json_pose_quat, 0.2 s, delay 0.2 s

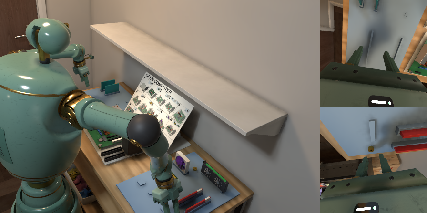R 208 -603 64, -4 -46 -89, 100 -9 0, 33. L 487 325 147, 20 -4 -98, -23 -97 0, 60. Base. Camera -404 -942 964, 68 51 -53, 66 -75 11
{"right": {"position": [0.208, -0.603, 0.064], "rotation": [0.160, 0.716, 0.657, -0.173], "gripper": 0.033}, "left": {"position": [0.487, 0.325, 0.147], "rotation": [0.010, 0.988, -0.113, 0.103], "gripper": 0.060}, "base": [0.000, 0.000, 0.000]}

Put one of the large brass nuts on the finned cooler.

{"right": {"position": [0.205, -0.606, 0.062], "rotation": [0.163, 0.714, 0.656, -0.180]}}
